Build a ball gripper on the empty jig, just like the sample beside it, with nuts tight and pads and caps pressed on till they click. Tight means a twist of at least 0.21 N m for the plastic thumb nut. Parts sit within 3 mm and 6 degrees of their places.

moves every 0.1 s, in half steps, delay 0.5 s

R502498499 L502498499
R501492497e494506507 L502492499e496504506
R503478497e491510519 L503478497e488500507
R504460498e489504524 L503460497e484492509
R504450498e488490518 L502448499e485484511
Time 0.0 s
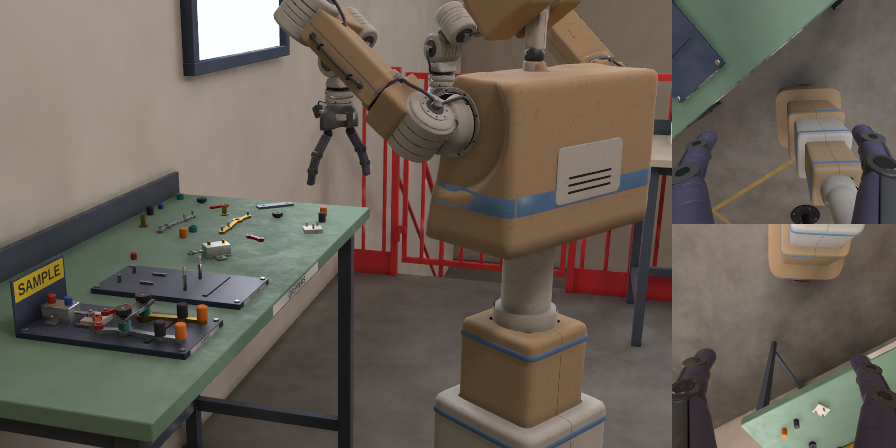C516 R559591733500600500422500437126t500426646i500574647e614509733 L500593680500600500578500563126t500575646i500426647e487509628

R504448498e490472506 L502446499e488482514
R503452497e494464500 L502452499e488482514
R501464497e494464500 L503466497e490482513
R501482497e494480502 L503482497
hold
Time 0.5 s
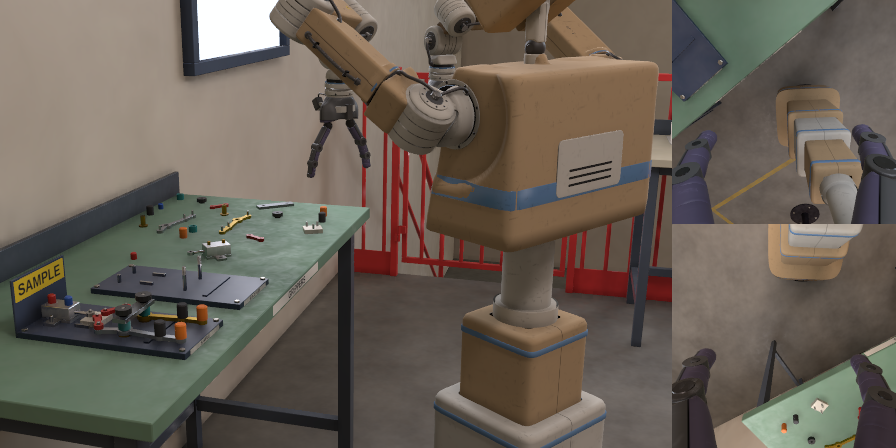C516 R559585733500600500422500437126t500426646i500574647e613510736 L500588680500600500578500563126t500575646i500426647e485509629

hold
hold
hold
R504496498
hold
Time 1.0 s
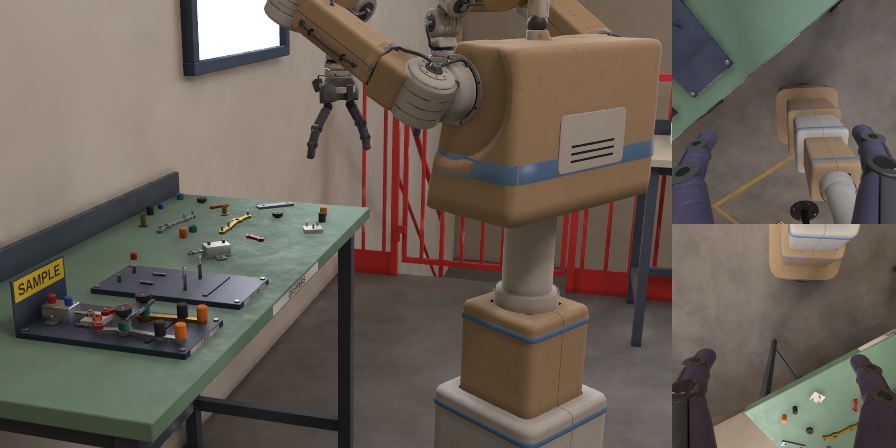C516 R559577733500600500422500437126t500426646i500574647e612502738 L500580680500600500578500563126t500575646i500426647e482504631

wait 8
B502500501
B506501503
B511502506
B515502508
B520502511
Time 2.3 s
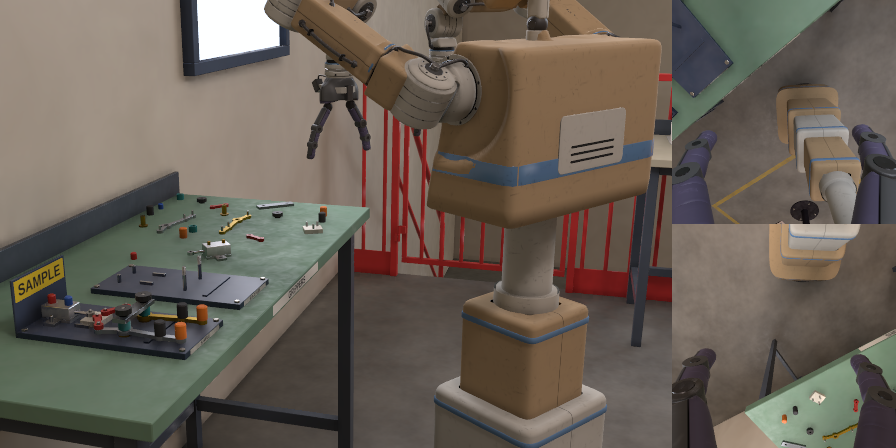C516 R559577733500600500422500437126t500426646i500574647e612502737 L500580680500600500578500563126t500575646i500426647e482504631

B525503513
B528504515
B531505517
B535505519
B539505521
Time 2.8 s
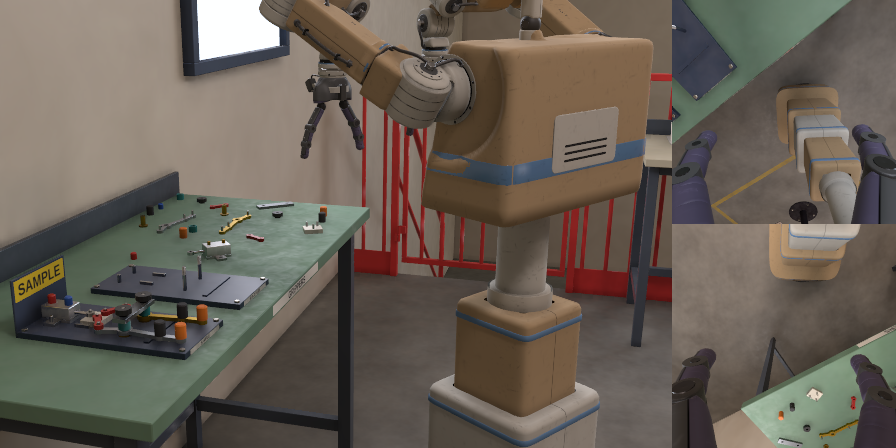C516 R552577736500600500424500435126t500426646i500574647e605502742 L495580682500600500577500564126t500575646i500426647e478504632

B542506522
B543506523
B545506524
B545506524
B547507525
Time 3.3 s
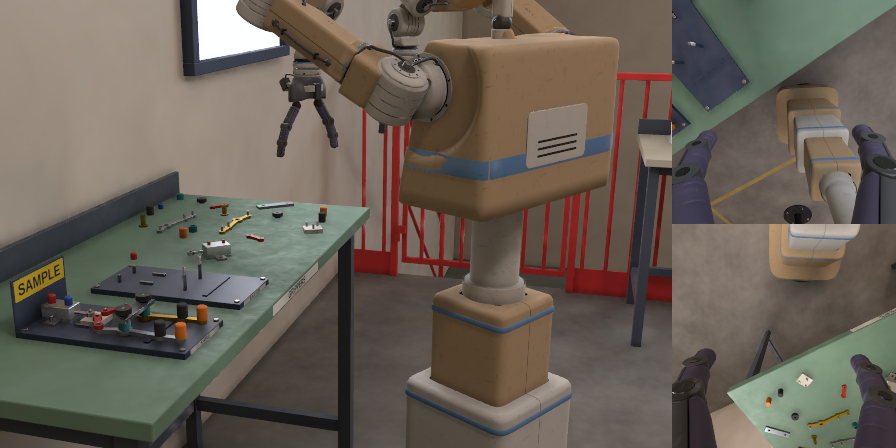C516 R536577744500600500427500431126t500426646i500574647e591502751 L482580687500600500573500568126t500575646i500426647e469504635

B547507526
B546507525
B546507525
B545507524
B541506522
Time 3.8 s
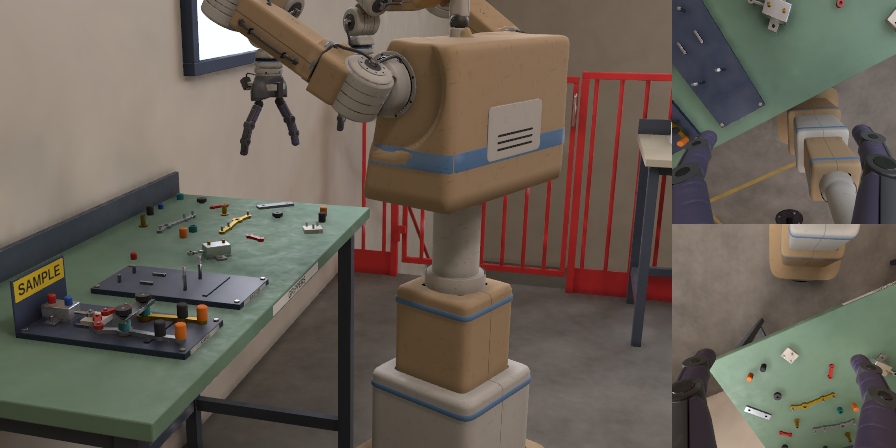C516 R511577754500600500433500425126t500426646i500574647e565502765 L461580692500600500567500574126t500575646i500426647e453504640

B540506522
B538505521
B536505519
B531504516
B527504515
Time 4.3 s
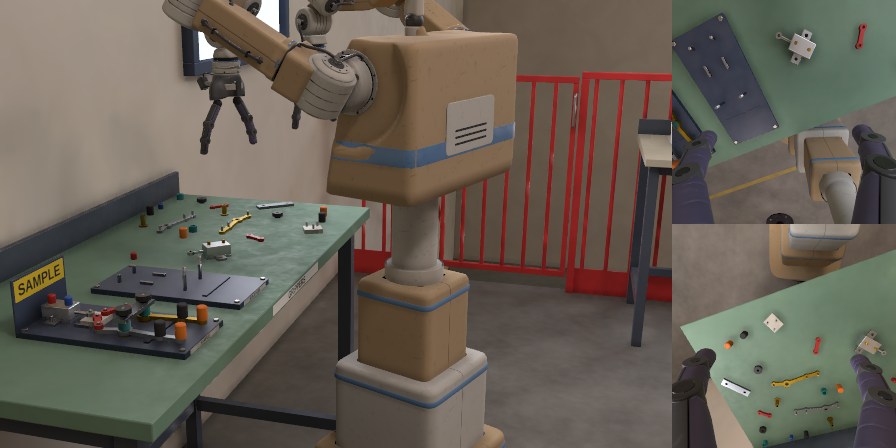C516 R480577762500600500441500419126t500426646i500574647e530502780 L437580697500600500559500580126t500575646i500426647e432504644

B523503513
B519503510
B515502508
B511501506
hold
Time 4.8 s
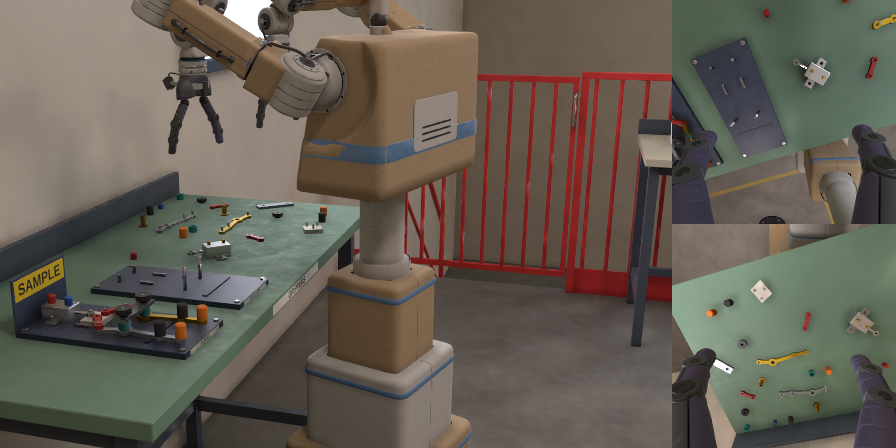C516 R461577766500600500446500416126t500426646i500574647e512502787 L421580698500600500555500584126t500575646i500426647e421504645

hold
hold
hold
hold
hold
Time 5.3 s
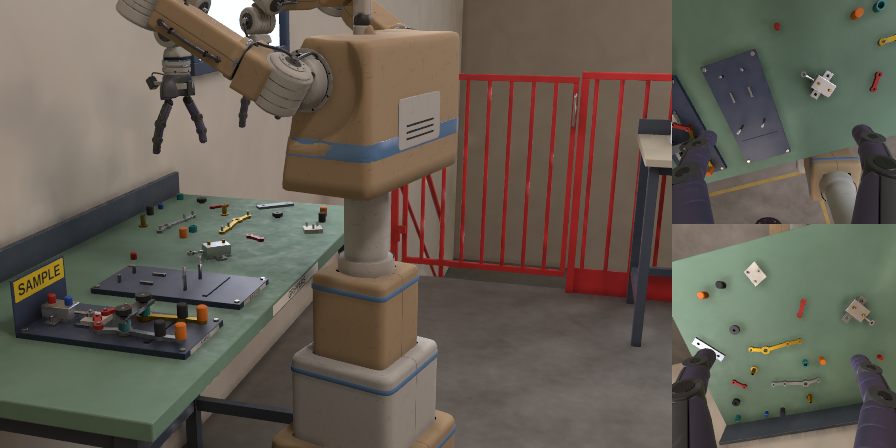C516 R451577768500600500448500414126t500426646i500574647e500502790 L414580698500600500552500585126t500575646i500426647e414504645

R504504500500488500500t500512500i500488500e502496499 L500498494
R511512500500472500500e509488501 L498496484e501494487
R520528500500446500500t500511499i500489499e513490505 L494496470e504486472
R527544502500424500500t500507499i500490499 L491498458e505484461
R529554503498406501500t500506500i500489500 L488498451e506484456
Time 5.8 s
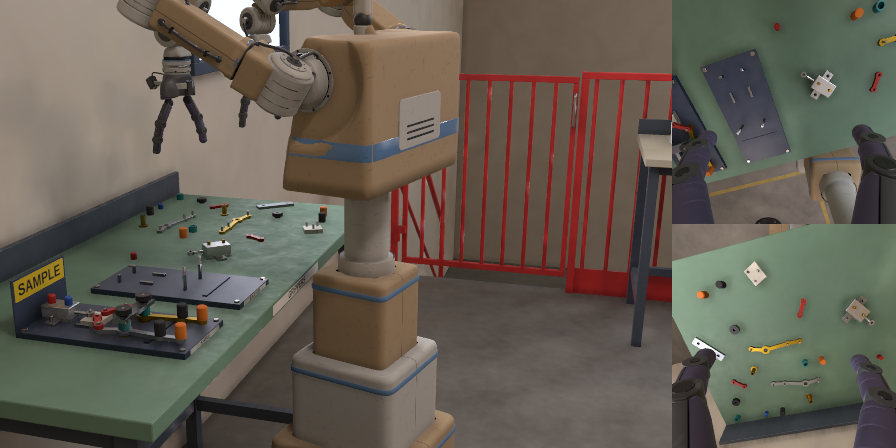C516 R451577768500600500448500414126t500426646i500574647e499502790 L414580698500600500552500585126t500575646i500426647e414504645

R530558505498398501500t500506500i500488500 L485498450e507484454
R532560504500396500500t500506500i500488499 L485498450e508484458
R532562504501394502500t500507500i500488495 L485498450e510486457
R532558504501396502500t500507500i500488489 L485496450e512488460
R532558504500396500500t500508500i500487485 L485496450e507494460
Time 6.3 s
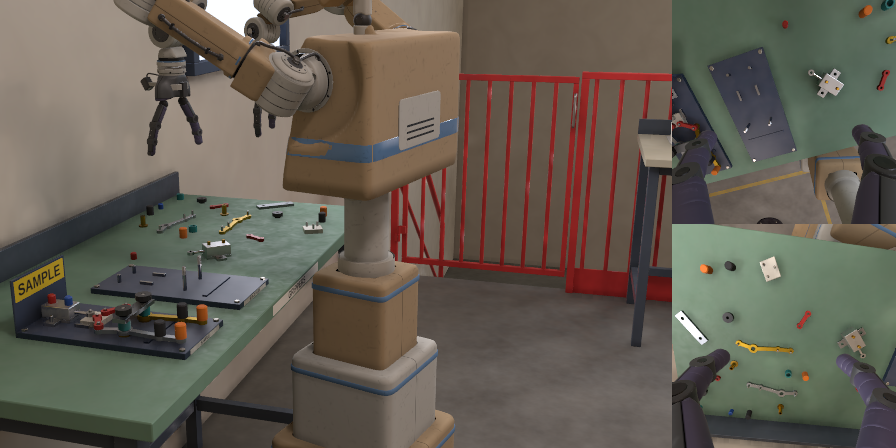C516 R455586768501600500498500400098t500442646i500556646e502502793 L411580690500600500552500585126t500575646i500426647e415501637

R532558504500396500500t500508497i500496493 L487496449
R532560504498394501500t500508494i500496494 L485498450
R532560504498394501500t500508490 L486498452
R533558506500394500500t500507491 L489498457
R533558506501394502500 L492498466e506500478
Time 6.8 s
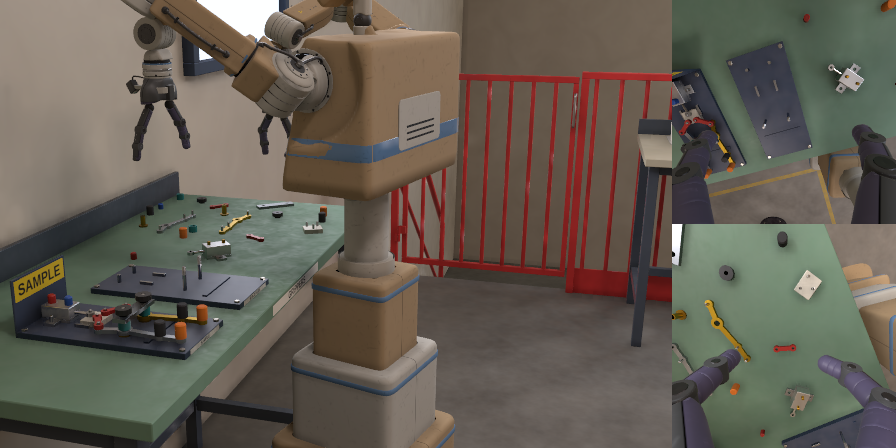C516 R462600770500600500573500431070t500451646i500538639e503506797 L407580679500600500552500585126t500575646i500426647e417498627

R532558504501396502500t500503496e494544516 L495498478e507494491
R532560504500396500500t500502496e493554520 L500496489
R533562506500392500500t500503497e497568523
R533560506501394502500t500502502i500495499e505568526
R534560503499394503500t500500502i500501500e507574523
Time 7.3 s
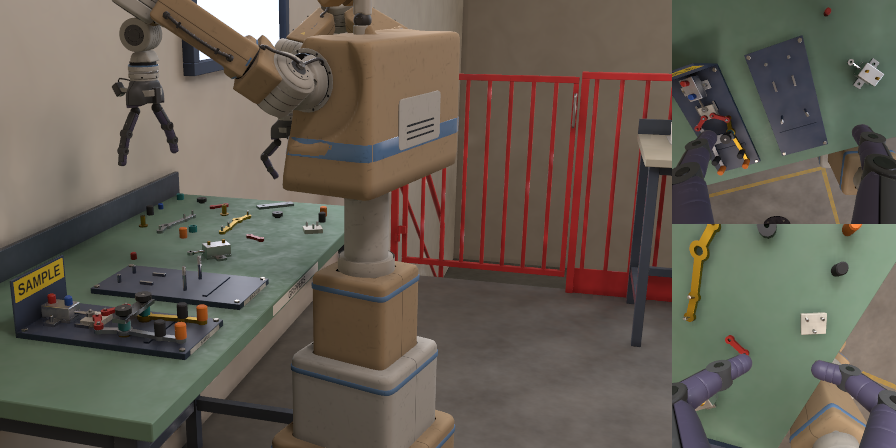C516 R470618771500600500596500527051t500464635i500531631e501514801 L403580666500600500552500586126t500575646i500426647e418499615

R532560504500400500500t500501498i500501500e509568522
R528558505500408500500e509566516
R520544502500432500500
R513530501501456502500t500500499
R506512500501478502500
